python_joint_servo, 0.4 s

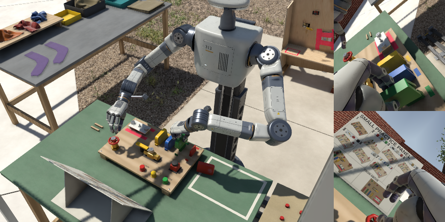R joints 8 46 -13 114 29 -40 20, 587 -277 1005, 48 12 -87, 84 21 50, 30, tips 15 25 125, 24 69 125, 6 69 125, -10 40 66, -22 39 60. L joints 53 31 -65 105 79 -67 -27, 443 -5 972, -4 -2 -100, 0 100 -2, 16, tips 15 -32 124, 23 -62 126, 6 -62 125, -10 -42 56, -22 -41 51. Torso joints 788. Base. Camera 1294 532 2013, -61 -44 -65, -57 82 -3
right.servo_j([0.141, 0.794, -0.234, 1.993, 0.506, -0.705, 0.351])
right.gripper.move(0.030)
right.move_thumb(0.015, 0.025, 0.125)
right.move_index(0.024, 0.069, 0.125)
right.move_middle(0.006, 0.069, 0.125)
right.move_ring(-0.010, 0.040, 0.066)
right.move_little(-0.022, 0.039, 0.060)
left.servo_j([0.920, 0.534, -1.136, 1.839, 1.376, -1.176, -0.463])
left.gripper.move(0.016)
left.move_thumb(0.015, -0.032, 0.124)
left.move_index(0.023, -0.062, 0.126)
left.move_middle(0.006, -0.062, 0.125)
left.move_ring(-0.010, -0.042, 0.056)
left.move_little(-0.022, -0.041, 0.051)
torso.move(0.788)
base.move(0.000, 0.000, 0.000)

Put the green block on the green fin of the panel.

right.servo_j([0.140, 0.795, -0.233, 1.993, 0.508, -0.703, 0.351])
right.move_thumb(0.015, 0.024, 0.125)
right.move_middle(0.006, 0.070, 0.126)
right.move_little(-0.021, 0.039, 0.059)
left.servo_j([0.910, 0.526, -1.142, 1.834, 1.364, -1.165, -0.464])
left.gripper.move(0.001)
left.move_thumb(0.016, -0.043, 0.121)
left.move_index(0.023, -0.056, 0.124)
left.move_middle(0.006, -0.058, 0.123)
left.move_ring(-0.011, -0.042, 0.056)
left.move_little(-0.021, -0.041, 0.051)
